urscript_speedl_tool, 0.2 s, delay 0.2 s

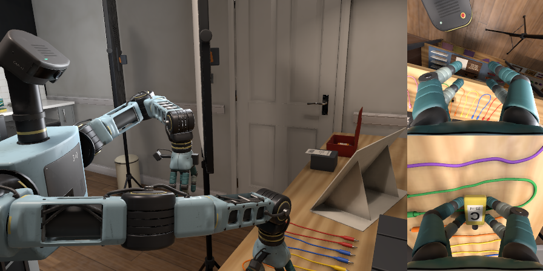R 144 557 645, 2 100 3, -79 0 61, 32, tips 19 -24 130, 19 24 131, -19 24 131, -19 -24 131. L -75 401 873, 0 100 1, 25 -1 97, 44, tips 19 30 131, 19 -30 131, -19 -30 131, -19 30 131. Base. Camera 1392, -1 25 97, 100 4 0

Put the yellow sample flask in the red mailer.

speedl(in_tool([0.014, 0.008, -0.105, 0.01, 0.00, 0.09]), a=5) # right
rq_move(216) # right
set_thumb([0.000, 0.000, 0.000]) # right
set_index([0.000, 0.000, 0.000]) # right
set_middle([0.000, 0.000, 0.000]) # right
set_ring([0.000, 0.000, 0.000]) # right
speedl(in_tool([0.000, 0.000, 0.000, 0.00, 0.00, 0.00]), a=5) # left
rq_move(155) # left
set_thumb([0.000, 0.000, 0.000]) # left
set_index([0.000, 0.000, 0.000]) # left
set_middle([0.000, 0.000, 0.000]) # left
set_ring([0.000, 0.000, 0.000]) # left
set_base([0.000, 0.000, 0.00])
